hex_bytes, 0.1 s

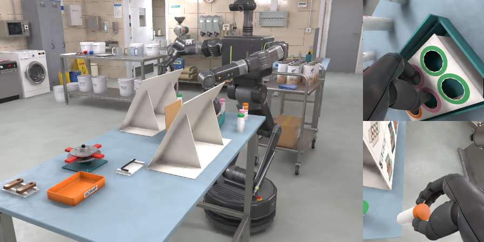R -89 338 1970, 0 100 0, -78 0 -63, 23, tips 15 28 124, 24 65 125, 6 66 126, -10 43 56, -22 42 51. L 125 477 1583, -40 79 46, -86 -50 10, 0, tips 15 -42 124, 17 -54 125, 7 -45 64, -10 -42 57, -22 -41 52. Base. Camera 1380, 0 30 95, 100 1 0

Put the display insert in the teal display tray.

800800800800800800EA5800800800800800800800800800800800800800800800800800800800800800FFF8017DB7ED80080C7F4800800800800800800800800800800800800
